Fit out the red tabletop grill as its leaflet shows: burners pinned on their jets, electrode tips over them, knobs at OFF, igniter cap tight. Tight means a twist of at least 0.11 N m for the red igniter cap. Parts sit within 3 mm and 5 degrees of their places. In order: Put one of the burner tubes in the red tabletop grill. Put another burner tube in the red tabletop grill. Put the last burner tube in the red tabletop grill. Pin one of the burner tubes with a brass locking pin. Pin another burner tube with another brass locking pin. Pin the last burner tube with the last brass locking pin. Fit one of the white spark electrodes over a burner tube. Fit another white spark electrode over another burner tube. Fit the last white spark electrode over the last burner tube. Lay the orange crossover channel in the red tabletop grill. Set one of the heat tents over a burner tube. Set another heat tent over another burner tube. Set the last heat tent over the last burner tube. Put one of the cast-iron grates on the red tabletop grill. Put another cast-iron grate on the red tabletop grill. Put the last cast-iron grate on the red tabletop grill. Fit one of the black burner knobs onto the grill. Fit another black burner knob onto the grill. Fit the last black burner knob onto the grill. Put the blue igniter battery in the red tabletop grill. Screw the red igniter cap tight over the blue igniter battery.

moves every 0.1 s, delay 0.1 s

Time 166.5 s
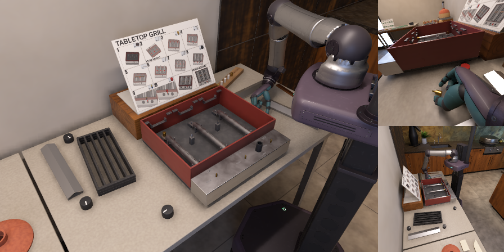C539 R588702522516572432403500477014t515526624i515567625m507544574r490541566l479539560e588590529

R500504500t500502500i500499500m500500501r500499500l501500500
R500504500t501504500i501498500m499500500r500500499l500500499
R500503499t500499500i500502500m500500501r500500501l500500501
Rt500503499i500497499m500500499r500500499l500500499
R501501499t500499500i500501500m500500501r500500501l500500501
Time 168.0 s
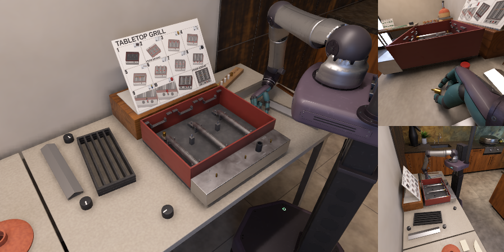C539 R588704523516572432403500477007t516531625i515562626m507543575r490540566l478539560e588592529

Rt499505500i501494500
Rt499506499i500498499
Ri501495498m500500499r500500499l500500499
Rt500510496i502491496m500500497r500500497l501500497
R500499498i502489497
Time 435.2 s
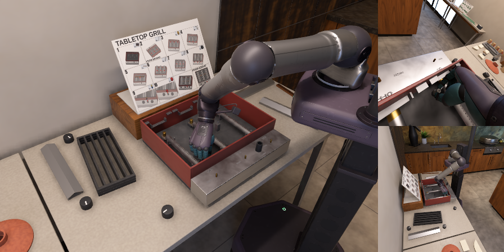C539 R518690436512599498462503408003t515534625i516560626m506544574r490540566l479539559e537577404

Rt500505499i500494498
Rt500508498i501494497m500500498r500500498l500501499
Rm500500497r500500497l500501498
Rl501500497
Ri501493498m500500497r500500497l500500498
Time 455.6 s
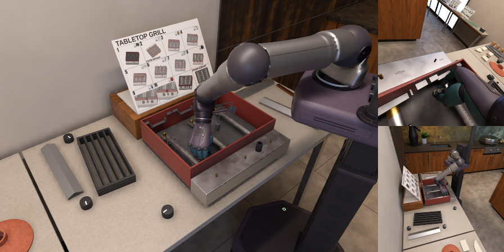C539 R518691436516599495467500406001t515535624i516558626m506544566r490542558l479540553e536580406

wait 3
R501498500
hold
hold
R501497501500498500500
R501497501500496500500
R501497500500495500500
R501497500500494500500e501503498
R502496500500494500500e501503498
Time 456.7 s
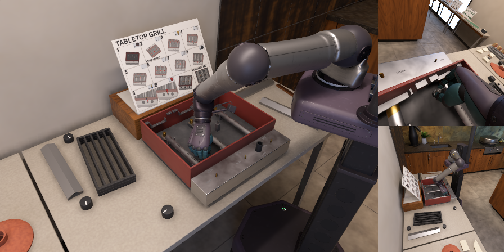C539 R517690436516599495470501405001t515535624i516558626m506544565r490542558l478541553e536580406

R502496500500495500500e501503498
R502497500500496500500e501502498
R501498501500496500500
R501498501
hold
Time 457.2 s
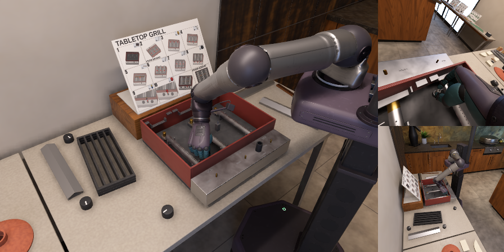C539 R518690436517598497477501403001t515535624i516558626m506544565r490542558l478541553e536581405

hold
hold
hold
R502499500
R502500500
R502501500
hold
R501501501
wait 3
Rt500503499i500496499
Rt499500500i500499500
Rt500498500i500502500
Rt500496500i500504500
Rt500494500i499506499m500500502r500500502l500500502
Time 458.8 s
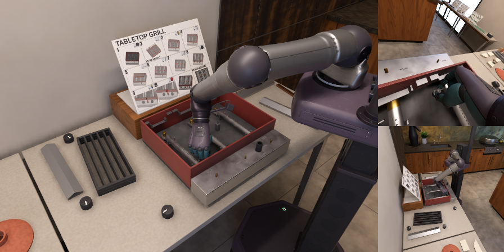C539 R518690436517598497478501403004t515533624i516560626m506544565r490542558l478541553e536581406

Rt500496500i499506499m500499505r500498503l501498503
Ri499503500m500500504r501498504
Rm500501504r500498504l501498503
Rm500501503r500499503
Rm500500502r500500502
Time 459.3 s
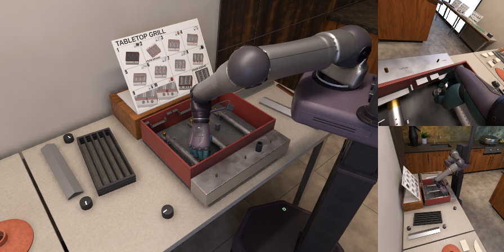C539 R518690436517598497478501403010t515529624i515565625m506544570r490540563l479539556e536581406

Rm500500502r500500502l500500502
Rm500500502
Rr500500502
Rm500500502r500501501l500501501
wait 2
R501499500500504500500
R501499501499508500500
R501499501499511500500
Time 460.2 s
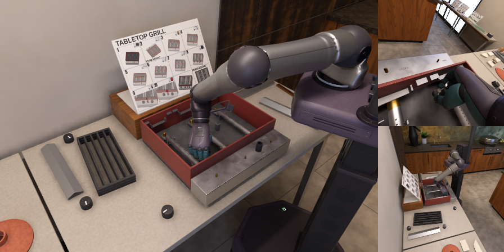C539 R517690436517598497477501403010t515529624i515564625m507544574r490540566l479539559e536581406

R501499501500511500500
R501499501500510500500
R501499501500508500500e501499498
R501499501500506500500e501500498
hold
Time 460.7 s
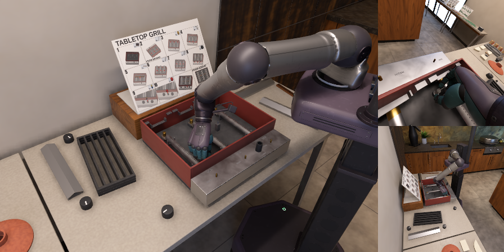C539 R517690436517598493463500407010t515529624i515565626m507544574r490540566l479539559e536580407

hold
hold
Rt500505500i501494500
R501500500
Rt500505500i501494500
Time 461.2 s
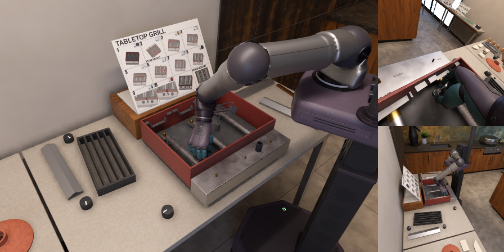C539 R517690436517598493461500408005t515532624i516561626m507544574r490540566l479539559e536579407

Rt500505500i501494500
Ri500499500
Rt500502499i500496499
Rt500506498i501492497m500500498r500500498l500500498
Rm500500497r500500497
Rt500507498i501491497l501500497
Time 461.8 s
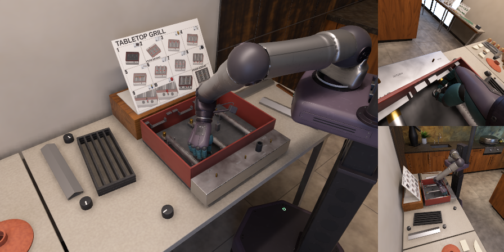C539 R517690436517598493461500408002t515535624i516558626m507544573r490541565l479539558e536580407

Rm500500497r500500497
Rm500500497r500500497l501501498
Rm500500497l500500498
Rm500500497r500500497l500500498
hold
Rm500500497r500501498l500501498
hold
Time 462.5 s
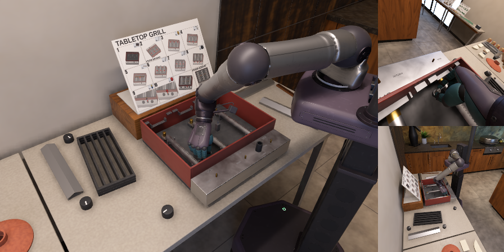C539 R517690436517598493461500408001t515535624i516558626m507544567r490541559l479540554e536580407

hold
R501499501500497500500
R501498500500494500500
R501498500500492500500
R502497500500491500500
R502497500500490501500
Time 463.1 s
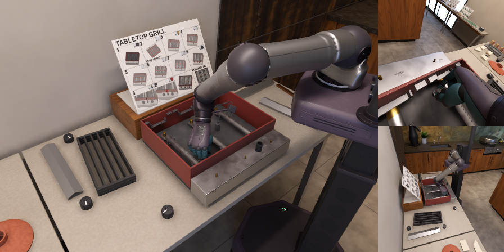C539 R517690436517598494467500405001t515535624i516558626m507544565r490541559l479541553e536580406

R502497500500490501500
R501498500500491500500
R501499500500493500500
hold
hold
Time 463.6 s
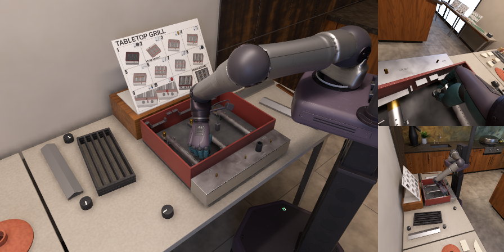C539 R517690436517598496478500402001t515535624i516558626m507544565r490541559l479541553e536580406

R502499500500499500500
hold
hold
hold
R501499500499502500500
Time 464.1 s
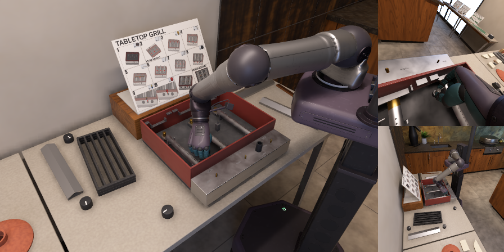C539 R518690436517598497479500402001t515535624i516558626m507544565r490541559l479541553e536580406

R501500500499505500500e500501500
R501500501500508500500
R501500501500508500500
R501500501500506500500
R501502501
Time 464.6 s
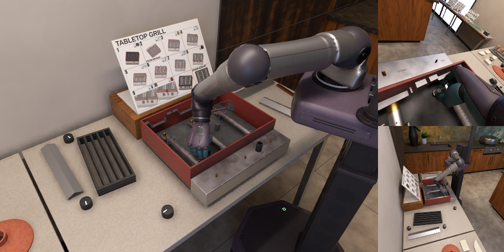C539 R517690436517598495471500404001t515535624i516558626m507544565r490541559l479541553e536580406

hold
hold
R502500500
hold
hold
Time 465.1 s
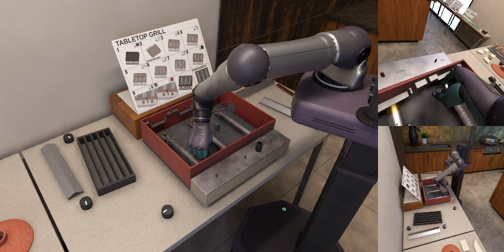C539 R517690436517598494470500405001t515535624i516558626m507544565r490541559l479541553e536580407

hold
Rt501504499i501496499
Rt501500500i500499500
Rt500498500i500502500
Rt500496500i499504500
Rt500494500i499506499m500500502r500500502l500500502
Rt500496500m500499505r500498503l500500503
Rr500498503l500499503
Ri500501500m499501504r500498503l500500503
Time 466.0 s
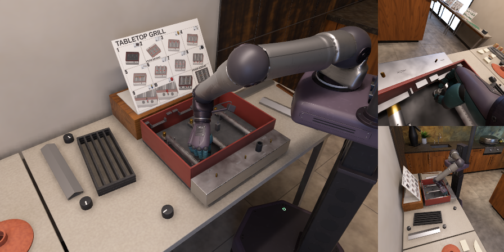C539 R518690436517598495470500405010t515529624i515564625m507544567r490541560l479540554e536580407

Rm499500502r500500502l500500502
Rm500499503r500500502l500500502
Rm500499503r500500502
Rm500500502r500500502l500500501
Rr500501502l500499502
Rm500501501
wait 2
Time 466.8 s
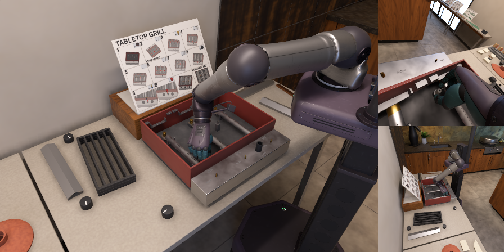C539 R518690436517598495470500405011t515529624i515565625m506544574r490540566l478539560e536580407

R501495501
R501490501
R501485500
R501482500e504489494
R500474501e505484494
R499465503500500501500e506477494
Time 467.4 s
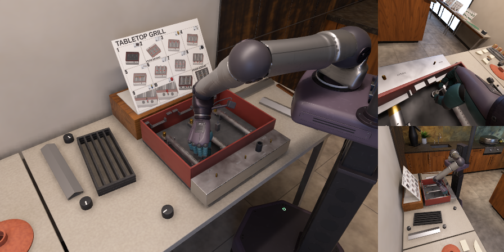C539 R517685436517598495470500405011t515529624i515565625m506544574r490540566l478539560e537577405

R499457505501503503500e509469494
R499454507502507505500e511464493
R501454508502510506500e514463492
R502456510503511506500e514464494
R509468518503514505500e509473500
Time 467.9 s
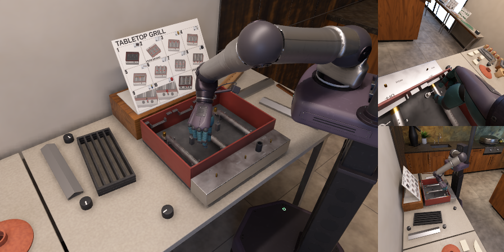C539 R516669438511599496463500407011t515529624i515565625m506544574r490540566l478539560e540566403

R516480526502517504500e503482506
R522490532502519503500e497491512
R524494534502520502500e494495514
R524495534502521502500e492496516
R525496535502521502500e491498517
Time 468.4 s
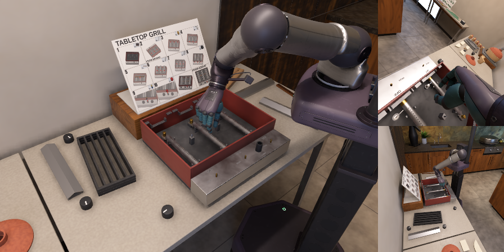C539 R523662449506600497442501418011t515529624i515565625m506544574r490540566l478539560e541558406

R525497535502521502500e491499519
R525497535502520502500e491500521
R524496534502520502500e491500522
R523495534502520502500e491500523
R523496533502521502500e491501523
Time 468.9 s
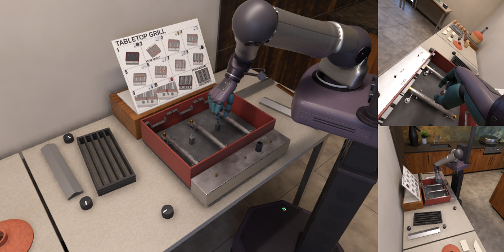C539 R532661463502600498421500438011t515529624i515565625m506544574r490540566l478539560e537558414

R523496533502521501500e491502524
R524498531501521501500
R524499529501521500500
R524500528501521500500
R524501527500521500500
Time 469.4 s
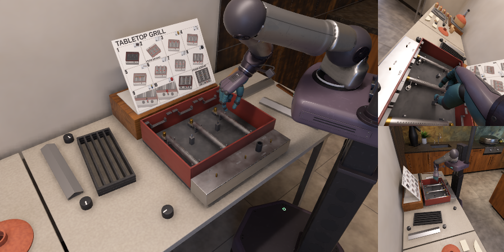C539 R542660476500600500406500467011t515529624i515565625m506544574r490540566l478539560e533558426

R523501527500521500500
R523501526500520500500e493507527
R520500523500517500500e495506522
R516500518500514500500
R511501512500509500500
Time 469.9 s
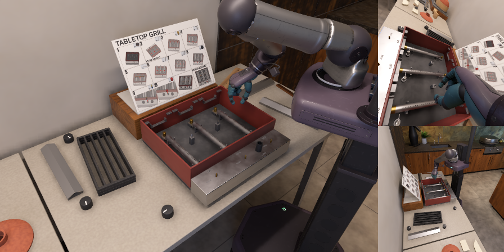C539 R549660485500600500400500491011t515529624i515565625m506544574r490540566l478539560e531560435

R507501507500506500500
hold
R502500501
hold
hold
Rt500499500i500502501m500500501
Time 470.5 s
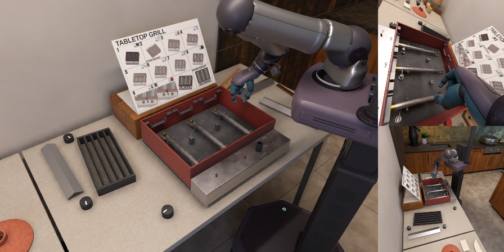C539 R551661488500600499400500498011t515529624i515565625m506544574r490540566l478539560e530561439

Rt500491502i500512503m499501510
Rt500476502i502525502m498513533
Rt500466500i505533499m498541547
Rt500467497i507528497m500554540
Ri506518496m502549518
Ri504507498m502528503
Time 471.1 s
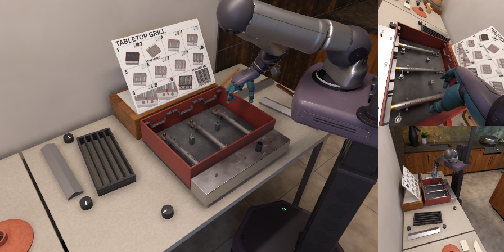C539 R551661488500600500400500498086t515494625i521602626m505587625r490540566l478539560e530561438

Rm501513499
Rm500505500
hold
R503500503500502500500t500502501i501500500m500498500
R509500509500508500500
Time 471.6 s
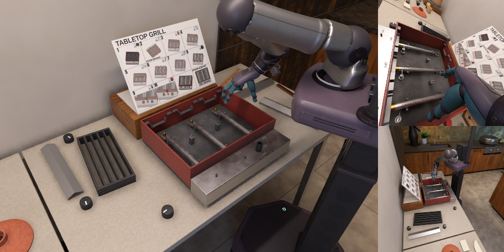C539 R551661488500600500400500498096t515488623i523604625m506606625r490540566l478539560e530561439

R516501516500515500500t500505501i500499500m500499500
R521501521500519500500t500509502i500498500m500499500r500500499l501500499
R523502522500521500500t500505501i500497500m500495500r499500500l501500500
R522502523501522500500i500500499
R522502523501522500500t501501500m500495500r500500501
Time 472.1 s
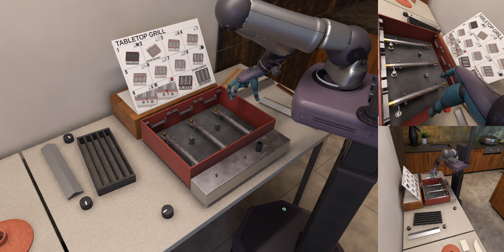C539 R558661495500600499402500522088t515495625i523596627m506601625r490540566l479539559e530561447

R522501523500522500500m500496500
R523501524500522500500i500499498m500495500
R523501524500522500500t500500499e501503521
R522501525500522500500t499495499i500508498m500495500e501503519
R522501524500522500500t499503500i500505499r500500499l500500499e501502518
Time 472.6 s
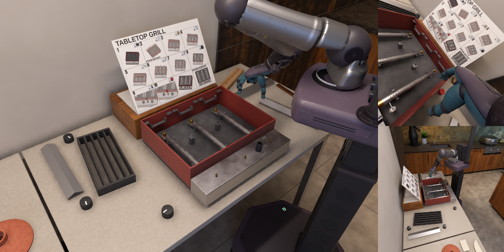C539 R566662504500600499412500548083t515497625i523594626m506595625r490540566l479539560e530562455

R522501524501522500500t500501500i500502500m500499500r500501500l499500500
R523502524501523500500t500510500i500490500m500496500r500501500l499500500
R523503524500522500500t500509499m500495500r500500501l500500501
R523503524500522500500l501500500
R523502524500522500500t500503500i501494499m500495500
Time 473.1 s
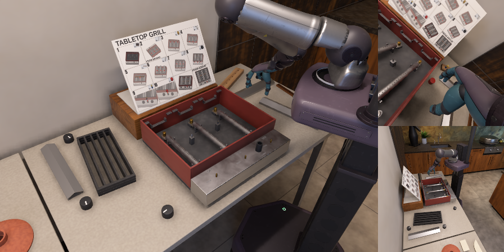C539 R575663513500600500431500573071t515504625i523592626m506589625r490540566l478539560e531562463

R522502524500522500500t500504500i500497500m500496500
R523501523500523500500t500504500i500496500m500496500r500500499
R525503521500523500500i500496500
R529504519501523500500m500498500
R531505518501523499500t500501500i500496500
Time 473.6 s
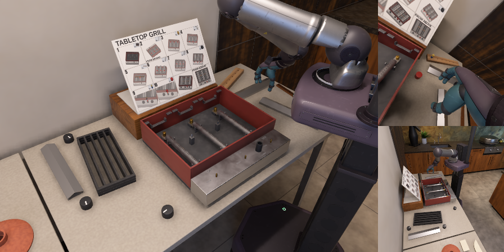C539 R584664522499600499457500590060t515510624i524586626m506584625r490540566l479539560e534562470

R533506517501523499500t500504500i500500499m500498500
R533507517500523500500t500501500i500499500m500499500
R533508517500523500500t500503500i500499500m500498500
R533508517500522500500t500501500m500499500
R530507516500520500500t500503500i500498500m500498500
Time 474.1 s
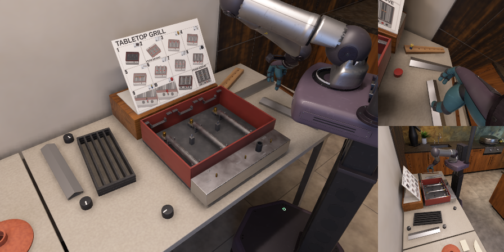C539 R598667530500600500491500600055t515513624i524583625m506581625r490540566l479539560e537564481

R521505511500514500500t500499500m501500500
R511502506t500499500
Ri500499500m500501500
hold
hold
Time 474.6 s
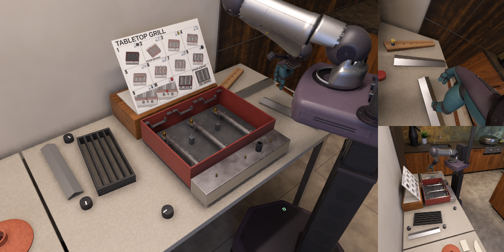C539 R603669533500600500503500600054t515512624i524582625m506581625r490540566l479539560e539565485

hold
hold
hold
R501501499
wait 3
R510502505500507500500t500501500i500499500m500499500
R520504510500515500500e508497514
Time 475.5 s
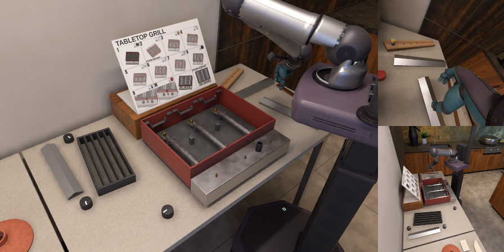C539 R603669533500600500503500600054t515512624i524581625m506582625r490540566l479539560e538565484

R528506515500521500500t500506500i500497500m500497500r500500499l500500499e512496520
R531506516500523500500t500501500i500499500m501500500r499500500l500501500e514495522
R531507516500523500500t500505500i500498500m500498500r500500499l500500499e515497522
R531507517500523500500t500501500m500499500r500500501l500500501e512502520
R532507516500523500500t500499500e510508518
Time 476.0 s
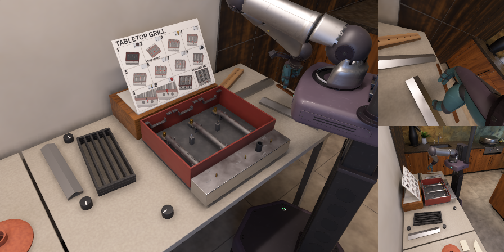C539 R612671538499600500528501596049t515515624i524579625m507580625r490540566l479539559e543564492

R533507516500523499500t500499500e509511516
R533507516500523499500i500499500m500499500e510510517
R533507516500522499500e512508518
R533507516501523499500t500505500i500497500m500497500r500500498l500500499e516504521
R532508516501523500500t500501500i500499500m500499500r500500499l501500500e520500523
